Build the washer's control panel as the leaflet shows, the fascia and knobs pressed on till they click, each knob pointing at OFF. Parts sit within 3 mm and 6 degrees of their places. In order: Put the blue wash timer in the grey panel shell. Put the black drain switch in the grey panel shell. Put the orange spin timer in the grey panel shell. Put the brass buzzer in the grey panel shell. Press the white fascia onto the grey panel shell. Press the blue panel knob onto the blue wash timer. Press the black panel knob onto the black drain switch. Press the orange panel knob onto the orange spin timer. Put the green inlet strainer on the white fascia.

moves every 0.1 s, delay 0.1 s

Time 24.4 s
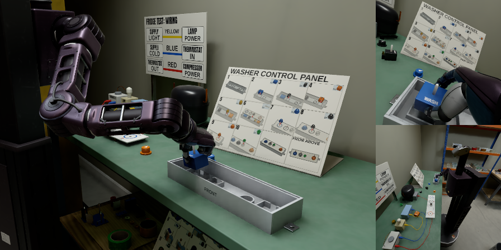C515 R507575461498593537584481551040t514513604i520566606m506564605r491536547l482535543e424544449

Rt501535488
R499499502
R499503502500499499500e501499499
R499509503500497497500e500498498
R499512503500496497500e501498498
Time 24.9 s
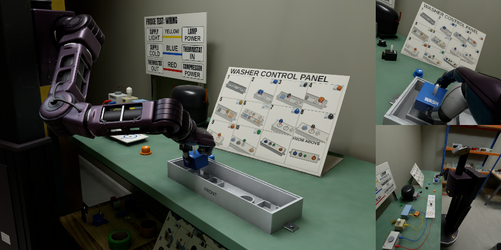C515 R507576462499593537583480552040t513513604i520566606m506564605r491536547l482535543e424544449

R499510502
R498506502
R496503502
R494501502
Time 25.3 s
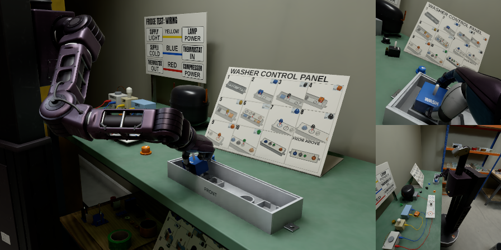C515 R507580462500593537581478555040t513513604i520566606m506564605r491536547l482535543e424544449

R494501501500500501500
R496501501500500504500
R498503501500500509500
R500505502500500512500e515489493
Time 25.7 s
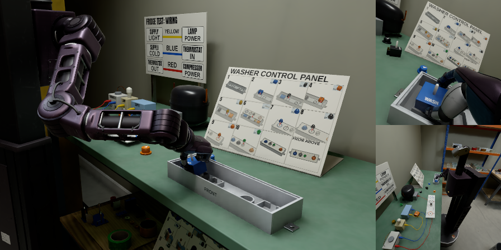C515 R506581462497593538582480554040t513514604i520567606m505565605r491536547l482535543e424543448

R501507502500499512500e518485491
R501507502500499510500e516486493
R501506502
R500505502
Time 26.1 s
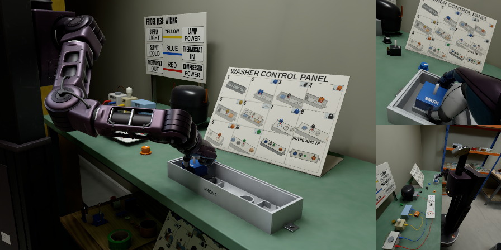C515 R507583462485591538584491554040t513514604i519567606m505565605r491536547l482535543e429539446

R500504502
R500502502
hold
hold
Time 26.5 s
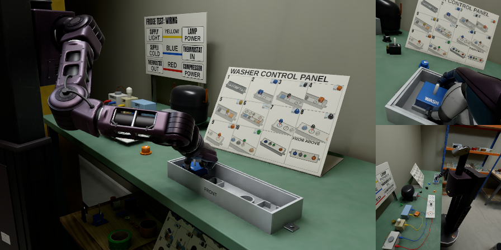C515 R507585462484591538584492554040t513513604i520567606m505565605r491536547l482535543e430539446

Rt501518497i498487498m500492498
R500499502t500501500i500501500m500499500
R499498502t500498500i500502500m500502500
R499495502t500496500i500505500m500504500
R500484503t500492499i500507500m500507500r500500501l500500501
R500474506499499501500t500494500i500502500m500508500r500497503l501497503
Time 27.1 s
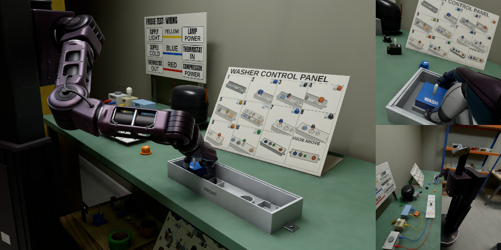C515 R507582462483591538584492554048t513509604i520571606m505568605r491536547l482535543e430538445

R499473517497494500500t500498500m500507500r500498505l500499503
R499479530495489499500t500501500m501500500r500499503l500499505
R499484547494483498500t500503500i500499500m500497500r500500502l500500504
R498488558492479497500r500500502
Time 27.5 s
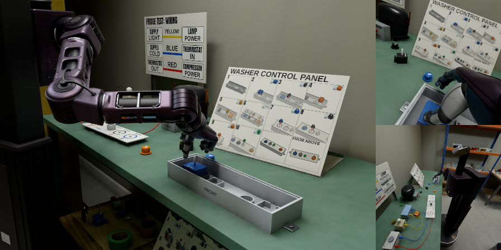C515 R507573474480593529575496566052t513507604i520571606m506572605r491534551l482533548e432534443

R497490565492476496500l501499502e527492501
R496493565493475496500r500500502e533492504
R495496566493474495500r500500502e538493508
R495498566494474494500
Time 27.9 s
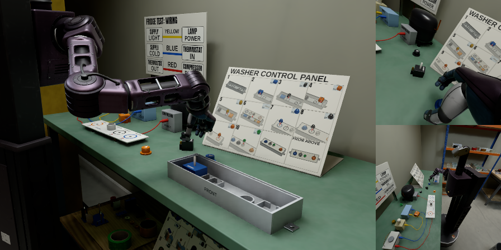C515 R505570500478597511548501588050t513508604i520571606m505571605r492534554l482533550e444530445

R495499563495474494500r500500502
R496499556497477494500
R496504541498483495500
R496508525499489497500
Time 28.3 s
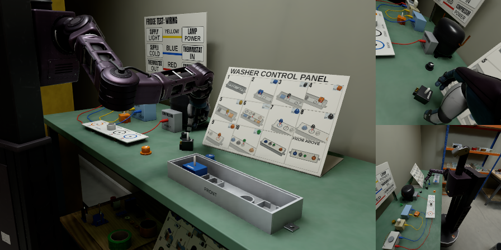C515 R503571522484599499518504598050t513508604i520571606m505571605r492534555l482532550e460528451

R498506512
R499502504
hold
hold
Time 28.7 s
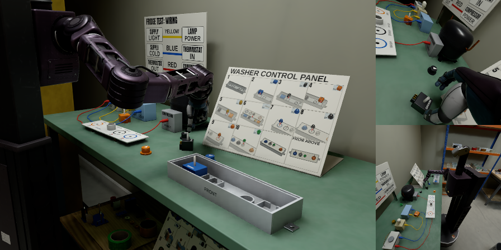C515 R503573525485599498513504599050t513508604i520571606m505571605r492534555l482532550e462528453

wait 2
R500500502
hold
R500500502
hold
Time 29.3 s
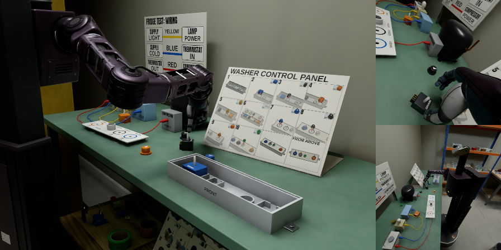C515 R503573525485599498514504599050t513508604i520571606m505571605r492534555l482532550e462528453

hold
hold
R496513501500499499500t500505500i500499500m500498500
R493526501t501518498i500492499m500492498r500500498l500501499
R493529501t500505500i500499500m500498500r500501500l500501500
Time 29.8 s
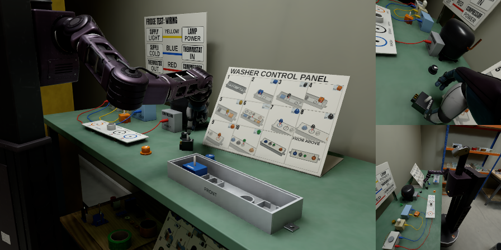C515 R502578525486599498513504599043t513513604i520569605m505568605r492534555l482533550e461530453

R496523501501500499500t501519497i500490499m500490498r500500498l500500499
R498514501t499492501i500501500m500502501r500500501l500500501
Rm500502501
Rt499487501
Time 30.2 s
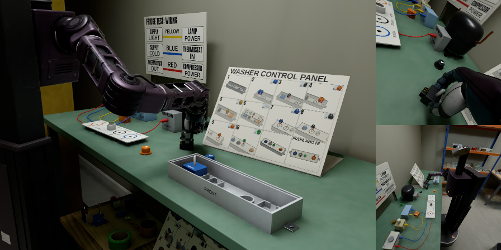C515 R501584525487599499513503599037t513516604i520566605m505566605r492534555l482533550e460533453

Rt500495500
hold
R499500501t500506500i500495500m500495500
hold
R499501501i500495500m500495500
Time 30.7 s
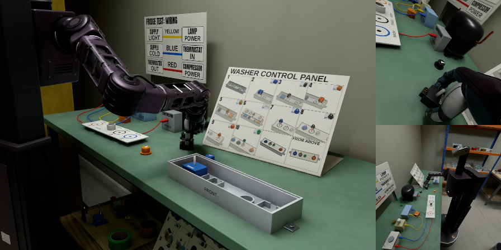C515 R501584525487599499513503599039t512513604i520565605m505565605r492534555l482533550e460533453

Rt500504500i500495500m500495500
R499501500t500504500i500495500m500495500
Rt500504500i500495500m500495500
R499501501t500504500i500495500m500494500
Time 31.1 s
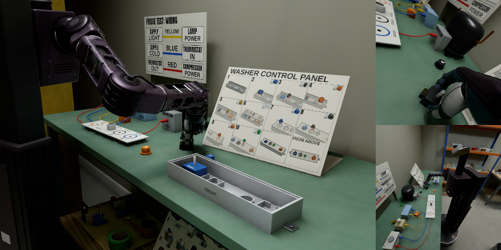C515 R500585525487599499513503599029t512518604i520560605m505560605r492534555l482533550e460533453

Rt501506499i500497500m500497499
R499502501t502520494i499492497m500491496r500500498l501500498
Rt504533487i498486495m499486493
Rt504534485i498484494m499485493r500500497
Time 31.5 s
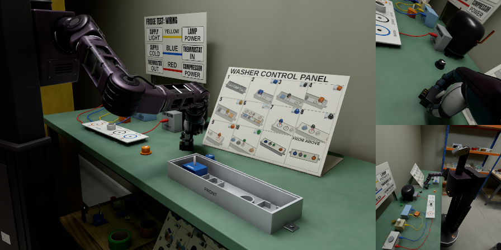C515 R500585525487599499513503599024t513520604i520557605m505557605r492534554l482533549e459533453

Rt504534485i498483495m499483493l500500498
Rr500500498
Rr500500498l500500498
Rr500500498l501500498
R500500501
R500492499500502500500i498482494r500500498l500501498e500494497
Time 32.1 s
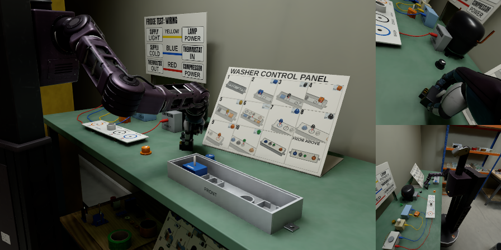C515 R500585525487599499513503599024t513521604i519558605m505557605r492534551l482533546e459533453

R502484495500505500500e496494494
R506484484501514501500e481507493
R511490472502524501500t503533486r500501498l500501499e469515491
R513491465503530501500e464512489
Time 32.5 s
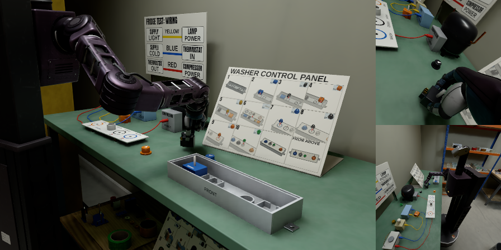C515 R502580520486599502526502597024t513521604i519558605m505557605r492534549l482534544e453535450

R514487463503531500500e465512492
R514484463503532500500e466515497
R513484463503532500500e470512498
R512484464503532500500r500501499l500500499
